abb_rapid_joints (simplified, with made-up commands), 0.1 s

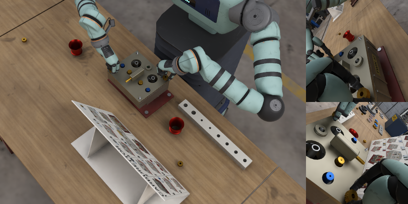R joints 49 43 -29 112 105 -97 12, 459 -98 921, 0 0 -100, 25 97 0, 6, tips 7 26 104, 14 50 105, 5 38 58. L joints 56 56 -47 136 92 -80 34, 354 68 925, 0 0 -100, -29 96 0, 8, tips 12 -23 104, 13 -50 106, 5 -38 52. Torso joints 220. Base. Camera 1057 512 2143, -42 -29 -86, -65 76 6
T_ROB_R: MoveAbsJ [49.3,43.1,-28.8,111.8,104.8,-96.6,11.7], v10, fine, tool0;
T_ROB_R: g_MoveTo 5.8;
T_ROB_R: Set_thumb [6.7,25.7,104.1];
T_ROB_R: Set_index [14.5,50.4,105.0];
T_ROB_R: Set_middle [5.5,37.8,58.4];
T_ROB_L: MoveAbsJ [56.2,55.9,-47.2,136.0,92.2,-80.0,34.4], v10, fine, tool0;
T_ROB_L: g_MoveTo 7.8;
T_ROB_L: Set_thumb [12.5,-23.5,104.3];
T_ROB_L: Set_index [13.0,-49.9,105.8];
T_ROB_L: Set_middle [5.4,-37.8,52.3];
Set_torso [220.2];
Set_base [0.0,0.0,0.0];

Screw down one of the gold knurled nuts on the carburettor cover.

T_ROB_R: MoveAbsJ [49.3,43.1,-28.8,111.8,104.7,-96.6,11.8], v10, fine, tool0;
T_ROB_R: g_MoveTo 11.4;
T_ROB_R: Set_thumb [13.8,21.1,104.1];
T_ROB_R: Set_index [12.5,56.0,105.0];
T_ROB_R: Set_middle [5.5,37.7,58.5];
T_ROB_L: MoveAbsJ [56.2,55.8,-47.3,135.9,92.2,-80.1,34.5], v10, fine, tool0;
T_ROB_L: g_MoveTo 0.0;
T_ROB_L: Set_thumb [13.1,-34.4,101.4];
T_ROB_L: Set_index [14.2,-41.0,102.6];
T_ROB_L: Set_middle [5.4,-37.9,52.3];
Set_base [0.1,0.0,0.0];
